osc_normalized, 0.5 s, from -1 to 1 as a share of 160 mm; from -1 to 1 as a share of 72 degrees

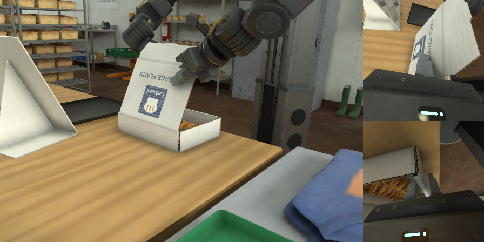R 325 80 29, -25 43 -87, -86 -50 0, 26. L 379 251 169, 39 -72 -57, -88 -48 0, 0. Base. Camera 611 986 305, -31 -90 -30, -95 31 3

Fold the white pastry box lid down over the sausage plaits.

[0.179, -0.322, 0.331, 0.014, 0.000, 0.003, 0.53, -0.050, -0.029, -0.030, 0.000, 0.000, 0.000, 1.00, 0.000, 0.000, 0.000]
